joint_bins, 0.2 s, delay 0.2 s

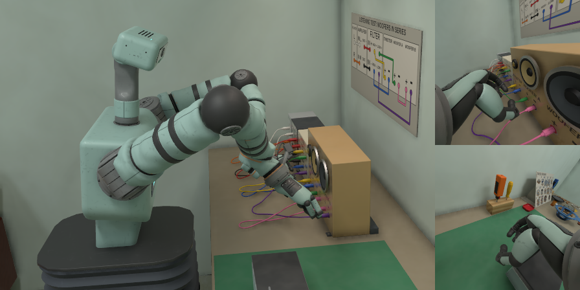R joints 128 58 -122 128 -141 87 -33, 493 -179 995, 38 25 -89, 45 -89 -6, 12, tips 14 23 90, 14 56 92, 5 37 62. L joints 111 33 -111 111 121 -141 -104, 503 151 959, 65 18 -74, 2 -98 -22, 12, tips 14 -23 91, 14 -57 92, 5 -37 61. Torso joints 227. Base. Camera 288 -1239 1562, -1 94 -33, 100 -2 -9

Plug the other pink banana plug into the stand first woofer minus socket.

128 128 128 128 128 128 128 37 128 128 128 128 128 128 128 128 128 154 131 136 146 151 136 132 37 128 128 128 128 128 128 128 128 128 128 128 128 128
